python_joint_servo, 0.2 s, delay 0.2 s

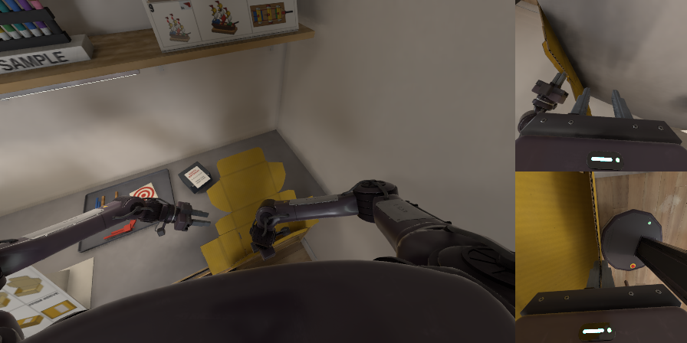R joints 45 25 -98 96 -64 -42 48, 273 -54 819, -1 0 -100, -96 -28 1, 3. L joints 49 57 -92 84 -33 31 47, 408 163 890, -3 -78 -63, 91 24 -34, 40. Torso joints 887. Base. Head -9 54. Camera 126 -9 1588, 57 -9 -81, -15 -99 0
right.servo_j([0.793, 0.445, -1.709, 1.684, -1.125, -0.734, 0.833])
right.gripper.move(0.003)
left.servo_j([0.857, 0.995, -1.601, 1.474, -0.579, 0.537, 0.822])
left.gripper.move(0.040)
torso.move(0.887)
base.move(0.000, 0.000, 0.000)
head.move(-0.150, 0.950)

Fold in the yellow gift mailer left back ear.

right.servo_j([0.795, 0.447, -1.709, 1.683, -1.114, -0.741, 0.827])
right.gripper.move(0.000)
left.servo_j([0.952, 0.921, -1.613, 1.430, -0.801, 0.609, 0.937])
